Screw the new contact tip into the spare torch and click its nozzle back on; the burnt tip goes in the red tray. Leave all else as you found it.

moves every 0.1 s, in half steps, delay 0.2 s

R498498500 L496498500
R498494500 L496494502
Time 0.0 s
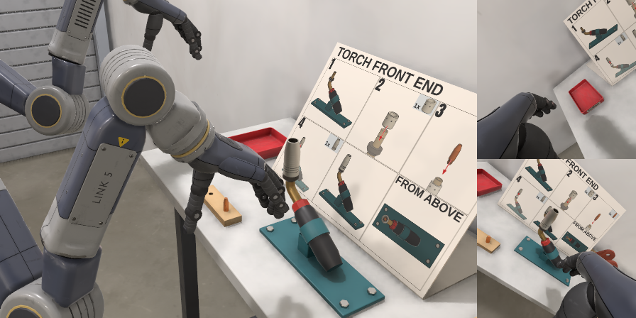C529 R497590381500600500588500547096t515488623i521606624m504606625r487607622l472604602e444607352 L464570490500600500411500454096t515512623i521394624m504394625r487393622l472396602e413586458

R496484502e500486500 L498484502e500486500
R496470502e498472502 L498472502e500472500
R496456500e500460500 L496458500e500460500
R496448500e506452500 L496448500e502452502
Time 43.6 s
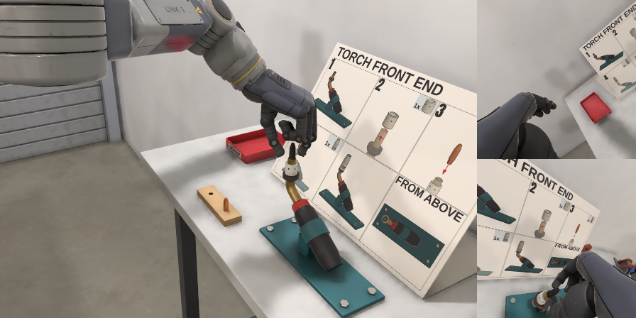C529 R521584418509600499599491490010t515529624i516564626m506544574r490540566l478539559e459521349 L464537490500600500411500454096t515512623i521394624m504394625r487393622l472396602e413553458

Rt500504499i501495499
Rt501515495i502485494m500499497r500500498l501500498
Rt502523490i504477489m500500497r500500497
Rt502521491i504479490m500500497l501500497
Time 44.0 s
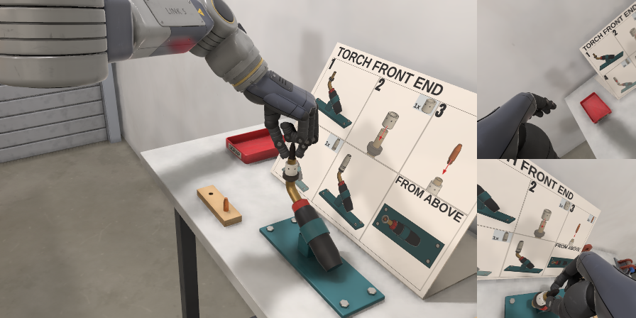C529 R521585417509600499599491490000t515536624i516557625m506544574r490540565l479539559e459521349 L464537490500600500411500454096t515512623i521394624m504394625r487393622l472396602e413553458

Rm500500497r500500497
Rt503522491i504479490m500500497r500500497l501500497
Ri503478490m500500497
Rt503519493i503481492m500500497r500500497l500500498
Rt503518493i504482492m500500497l500500498
Rt503517494i503483493m500500497r500501497
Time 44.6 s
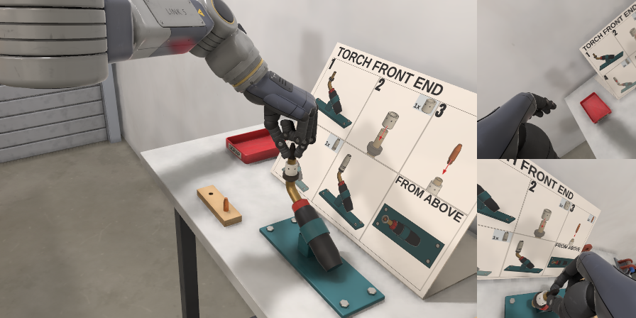C529 R521585417509600499599491490000t515537624i516555625m506544569r490540561l480539555e459521349 L464537490500600500411500454096t515512623i521394624m504394625r487393622l472396602e413553458

Ri500482492m500500497l500501498
R500496498500494500500t503517493i495487494m500500497
R500496494500488500500t504516494m500501498r499501499
R498496492500480500500t504515495i498488495l500501499e488494482
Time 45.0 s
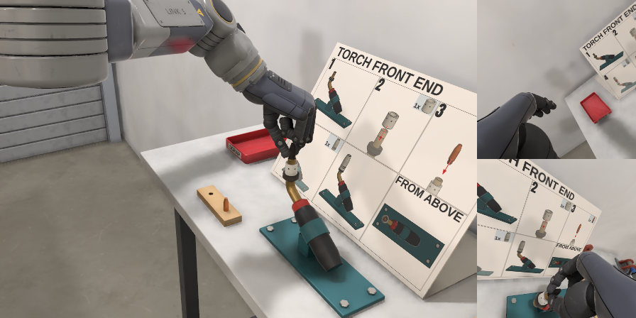C529 R521585418509600499599491490000t513538623i521552624m506544565r491541558l479539553e460521349 L464537491500600500411500454096t515512623i521394624m504394625r487393622l472396602e413553458

R498494492498474500500t505513495i500489495m500501499r499501499e486490480
R498494490498470498500t505512496i500490496r500501499l500501499
R498496490500470498500t505509497i501492497
R500496490500470500500t503508497i500494497r500501499
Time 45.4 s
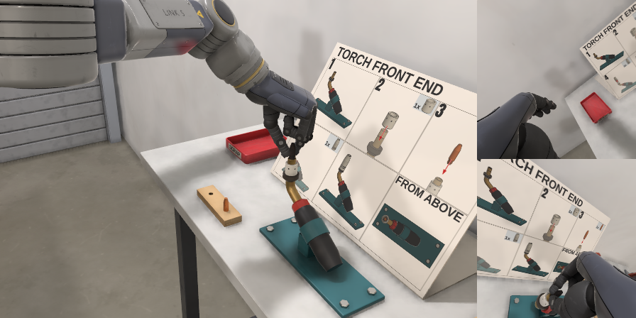C529 R521585419508600501600492505000t511538623i518553624m506545563r490542557l478541551e457520346 L464537491500600500411500454096t515512623i521394624m504394625r487393622l472396602e413553458

R502496490498470500500t502507498
R502498490498470498500i500494497e490498488
R502496490500472498500t501511496i501489496
R500496490500472500500t501518493i502483493m500500501
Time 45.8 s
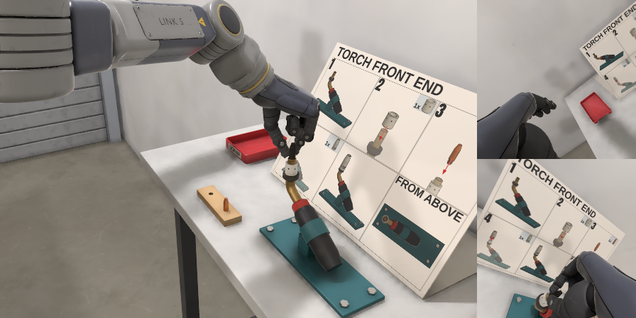C529 R521585419508600503596492528000t514537624i517554625m506545563r490543556l478541551e454521341 L464537491500600500411500454096t515512623i521394624m504394625r487393622l472396602e414553458

R502498492498472500500t501520492i503481491
R502498490498476498500t500518493i504482491
R502496490500482498500t499516494i503485493
Rm500500499
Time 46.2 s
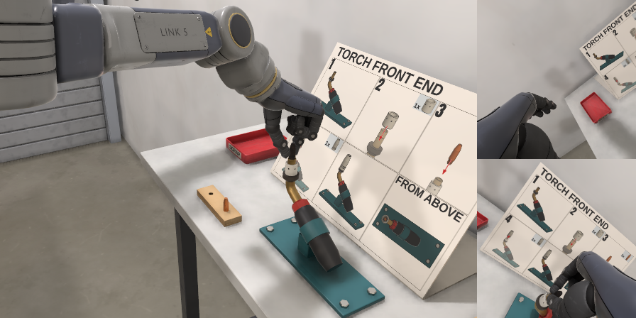C529 R521585419507600505588492546000t515538623i516554625m506545563r490543556l478541551e452522338 L464537491500600500411500454096t515512623i521394624m504394625r487393622l472396602e413553458

hold
Rt498515494i501487494
hold
Rt498511496i501490496
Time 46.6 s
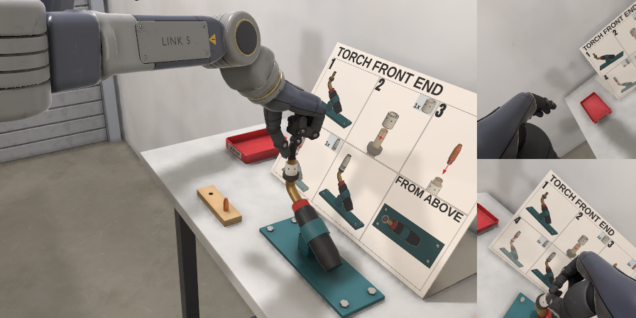C529 R521585419507600506583491556000t515538623i518552624m506545563r490543556l478541551e451523337 L464537491500600500411500454096t515512623i521394624m504394625r487393622l472396602e413553458

Rt500504499i501497499
Rt501499500i501501500
Rt501498500i501502500
Rt500497500i501503500
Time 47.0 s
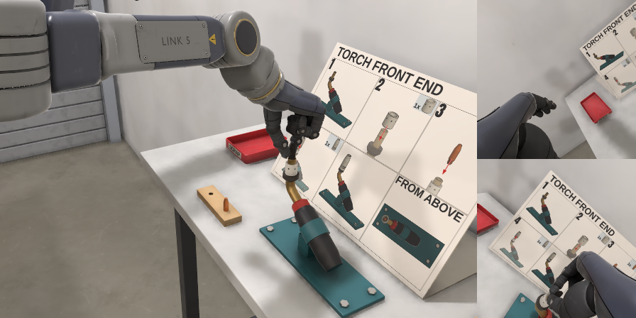C529 R520585419507600506583491556000t515538624i517553624m506545562r490543556l478541551e451523337 L464537491500600500411500454096t515512623i521394624m504394625r487393622l472396602e413553458

Rt499497500i500503500
hold
hold
hold
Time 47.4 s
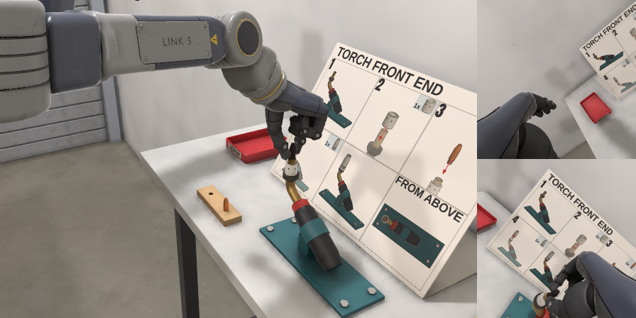C529 R521585418507600505583491555003t516534624i518557625m506545562r490543556l478541551e451523337 L464537490500600500411500454096t515512623i521394624m504394625r487393622l472396602e414553458

R496498502
Ri500499499
hold
hold
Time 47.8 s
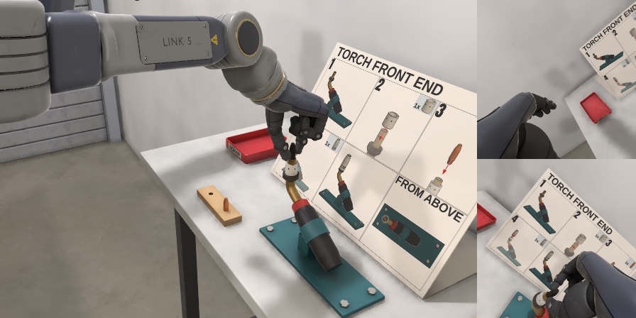C529 R521585417507600505583491555004t515533624i518558625m506545562r490543556l478541551e451523337 L464537490500600500411500454096t515512623i521394624m504394625r487393622l472396602e414553458

Rt500503500i498505501m500498512r500498510l501498509
Ri497505501
Rt500504500i498505501
Rt500499500i499501500
Rt500505499i500495499m500500499l500500499
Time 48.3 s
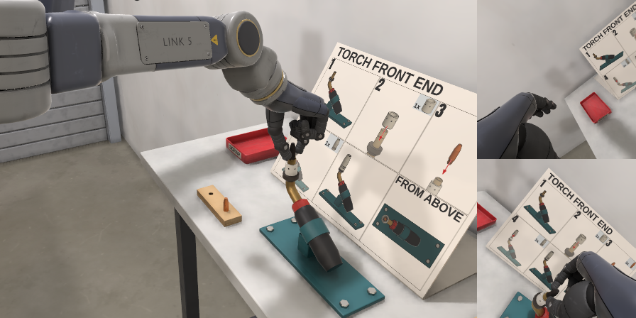C529 R521585417507600505583491555003t515535624i516561625m506543571r490540563l479539557e451523337 L464537490500600500411500454096t515512623i521394624m504394625r487393622l472396602e413553458

Rt501512496i502487496m500500497r500500497l500500497
Rt502519492i503481493
Rt502518493m500500497r500500497l501500497
Rt502518493m500500497r500500497l501501498
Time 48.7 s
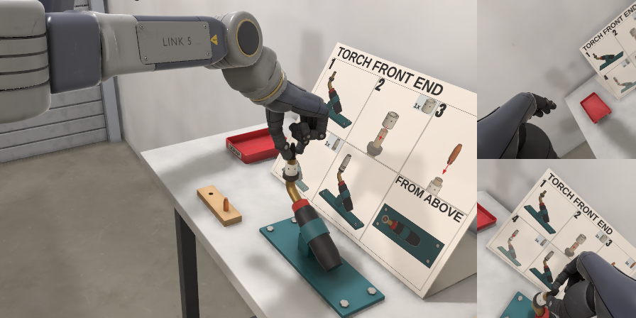C529 R521585417507600505583491555001t515536624i516560624m506543573r490541565l479539559e451523337 L464537490500600500411500454096t515512623i521394624m504394625r487393622l472396602e413553458

Rm500500497l501501498
Rm500500497r500500497l500500498
Rm500500497l500500498
Rm500500497r500501497l500500498
hold
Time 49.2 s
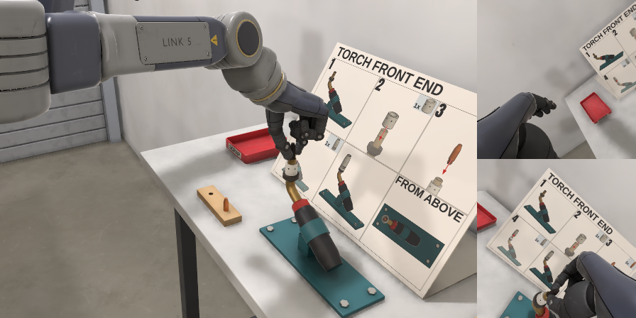C529 R521585417507600505583491555000t515537623i516557624m507543568r490541560l479540555e451523337 L464537490500600500411500454096t515512623i521394624m504394625r487393622l472396602e413553458

R498496502m500500497r500501498l500501498
R498492502
R498490502
R496490502m500501499r500501499l500501499
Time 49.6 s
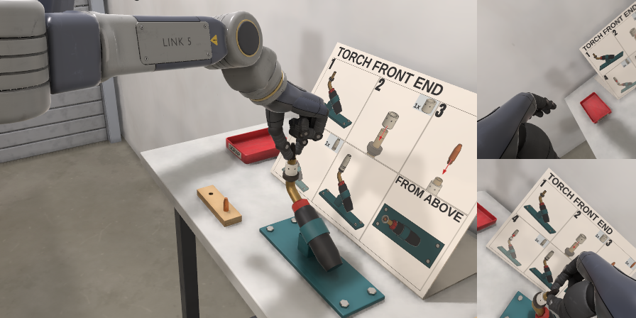C529 R521585417507600505583491555000t515537623i516557624m507544564r490541557l479541552e451523337 L464537490500600500411500454096t515512623i521394624m504394625r487393622l472396602e413553458

R496490502
hold
Rt503519492i503485494r499501499
hold
hold
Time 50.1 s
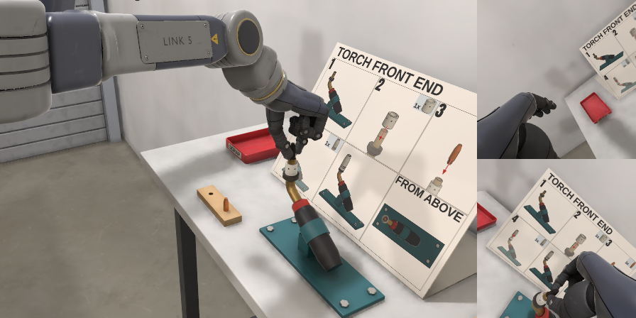C529 R521585417507600505583491555000t515537623i517557624m507544563r490543556l478542551e451523337 L464537490500600500411500454096t515512623i521394624m504394625r487393622l472396602e414553458

R496490502
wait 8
R496494502t503524490i502480491
R496498504t506538478i506466479m500500501r500500501l501500501
R496498504t507546469i506460470e506496508
Rt510547467i503463471m500501500
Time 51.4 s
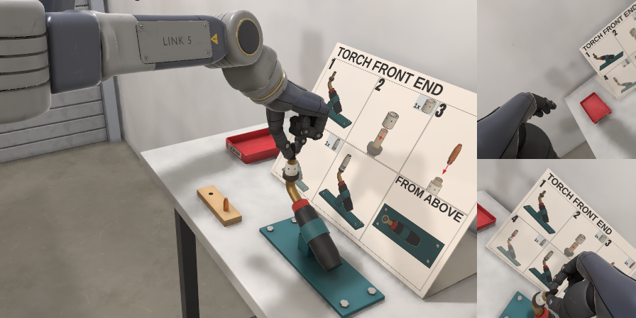C529 R521584417507600505583491555000t516537624i522555624m507544563r490543556l478542551e451523337 L464537490500600500411500454096t515512623i521394624m504394625r487393622l472396602e413553458

Rt515548467i506466474r500500499
Rt514546469i506474479l500500499
Rt512540472i502491494
Rt512529479
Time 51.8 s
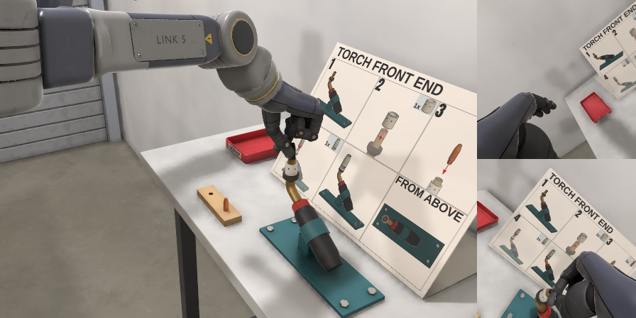C529 R520585416507600505583492555000t510548619i522530609m507545563r490543556l479542551e451522337 L463537490500600500411500454096t515512623i521394624m504394625r487393622l472396602e414554458

Rt511523484i502491493
Rt510521486i502491493m500498500
Rt509520487
hold
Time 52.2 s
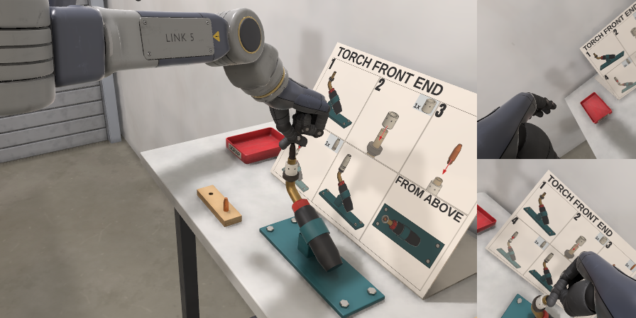C529 R522584419507600505583491556000t511561612i521530610m506548563r490543556l478542551e451522337 L464538491500600500411500454096t515512623i521394624m504394625r487393622l472396602e414554458

Rt503477512i495523515m500496511r500498510l501497509
hold
Rt504479510i496520512
R494510498498486502500t505484507
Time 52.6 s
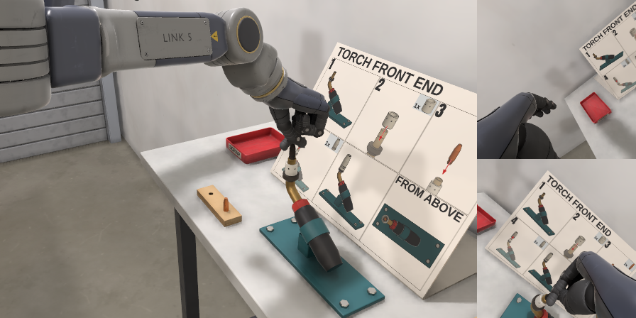C529 R522583418508600506583490555000t510558616i520533616m506546567r490541561l479540555e451522337 L464537490500600500411500454096t515512623i521394624m504394625r487393622l472396602e414554458

R494512496498462502500i497517508
R494512494498444502500t506485507
R496512494498434502500t507487507e506584508
R496512494498432500500t508488505i498511505e512598524
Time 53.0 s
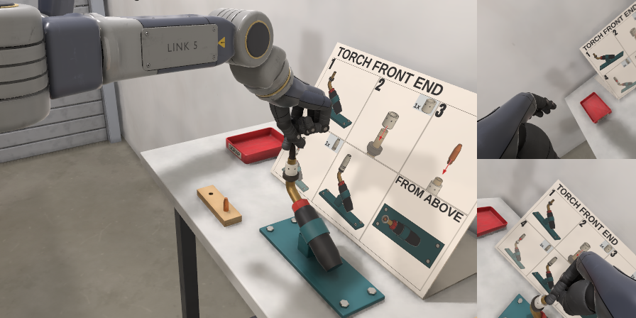C529 R522583418507600506575491566000t508556617i520534618m506544571r490541566l479539559e451525336 L464537491500600500411500454096t515512623i521394624m504394625r487393622l472396602e414554458

R496512494500438500500t508492504i498509504m500499501r500500499l500500499e516580534
R496512496500446502500t509494503i499507503e522540538
R496508502500464502500t511520489i504483488m500500497r500500497l500500498
R494502504500484500500t511520490i504484489m500500497r500500497l501500497
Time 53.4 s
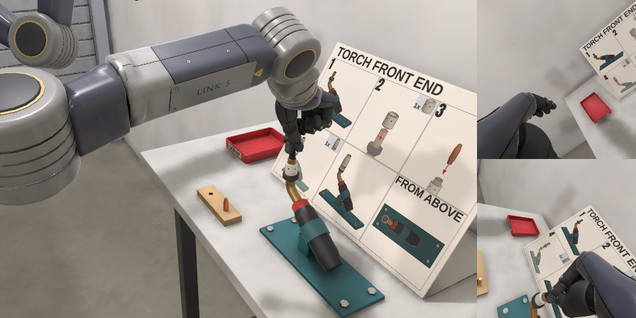C529 R522584417503600508532491594000t507550620i519537620m506544573r490541565l479539559e453541340 L464537490500600500411500454096t515512623i521394624m504394625r487393622l472396602e413553458

Rt511521489i504484488m500500497r500500497
Rt512525484i504483485m500500497r500500497l501501497
Rt511521488i503488491m500500497r500500497
Rt511520488m500500497l500501498
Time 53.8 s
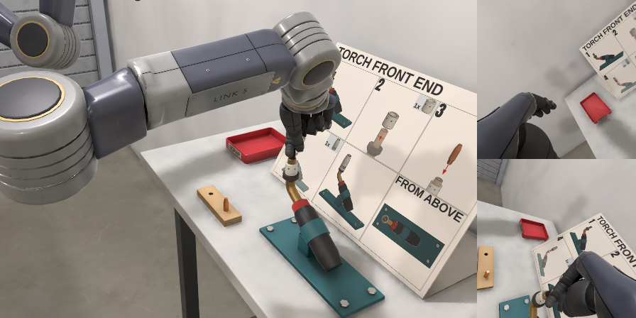C529 R522584417502600509521491597000t508554618i521529615m506545571r490541562l479539556e455543343 L464537490500600500411500454096t515512623i521394624m504394625r487393622l472396602e414554458

Rt512523485i503489490m500500497r500501498l500501498
Rt513527480i505482481m500500497r500501498
Rt511525482m500500497r500501498l500501498
Rt508517487i504489489m500498498r500500499l500500499
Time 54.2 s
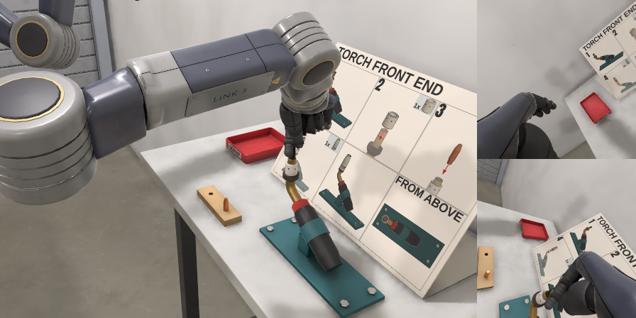C529 R522584417502600509521491597000t510561614i522525612m506548570r490541559l479540553e455543343 L464537490500600500411500454096t515512623i521394624m504394625r487393622l472396602e414553458

Rt504497501i499510507m500496501r500500502l500500502
Rt498474509i495534516m500495504r500499504l500499504
Rt496464511i494545517m500496503l501498507
Rt497459511r500498504
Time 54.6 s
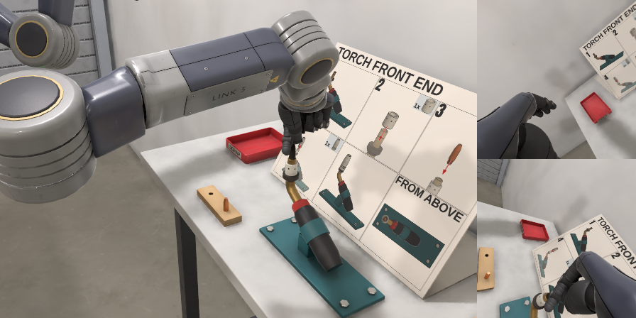C529 R521584418502600509521491597000t512562612i522524611m506549570r490541559l478541553e455543343 L464537491500600500411500454096t515512623i521394624m504394625r487393622l472396602e413553458

Rt501457510i496540512r500498503l501499503
R500512498t506457509i496541511m500498502r500500502l500500501
Rt508489502i495541508r500500502
Rt505507500i495541506
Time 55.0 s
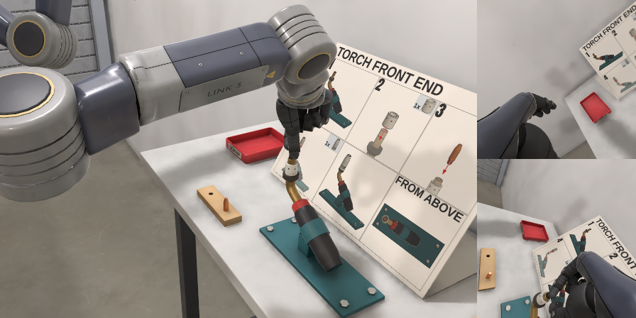C529 R520582416502600509521491597009t509522623i519546619m506546573r490539564l479539559e454542343 L463537490500600501411500454096t515512623i521394624m504394625r487393622l472396602e413553458

Rt502513500i493543506r500501502
Ri492545505
Rt500505500i491546505m501500500
Ri491547505
